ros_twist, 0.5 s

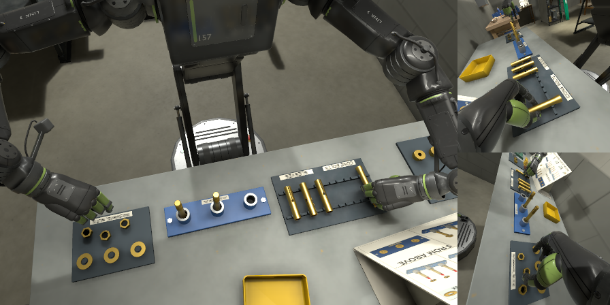R 416 -376 123, 0 0 -100, 50 87 0, 34, tips 15 13 124, 15 80 126, 6 43 74, -10 40 66, -21 39 60. L 495 323 31, -34 0 -94, 0 100 0, 2, tips 15 -35 125, 16 -60 125, 7 -44 68, -10 -40 60, -21 -40 54. Base. Camera 693 -129 786, -46 12 -88, 23 97 1

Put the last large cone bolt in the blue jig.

right_twist: {linear: {x: 0.000, y: 0.000, z: 0.000}, angular: {x: 0.00, y: 0.00, z: 0.00}}
right_gripper: {position: 0.034}
right_thumb: {thumb_x: 0.000, thumb_y: 0.000, thumb_z: 0.000}
right_index: {index_x: 0.000, index_y: 0.000, index_z: 0.000}
right_middle: {middle_x: 0.000, middle_y: 0.000, middle_z: 0.000}
right_ring: {ring_x: 0.000, ring_y: 0.000, ring_z: 0.000}
right_little: {little_x: 0.000, little_y: 0.000, little_z: 0.000}
left_twist: {linear: {x: -0.004, y: -0.013, z: 0.097}, angular: {x: 0.00, y: -0.21, z: 0.01}}
left_gripper: {position: 0.000}
left_thumb: {thumb_x: 0.000, thumb_y: 0.000, thumb_z: 0.000}
left_index: {index_x: 0.000, index_y: 0.000, index_z: 0.000}
left_middle: {middle_x: 0.000, middle_y: -0.002, middle_z: -0.006}
left_ring: {ring_x: 0.000, ring_y: -0.003, ring_z: -0.006}
left_little: {little_x: -0.001, little_y: -0.003, little_z: -0.007}
cmd_vel: {linear: {x: 0.000, y: 0.000}, angular: {z: 0.000}}
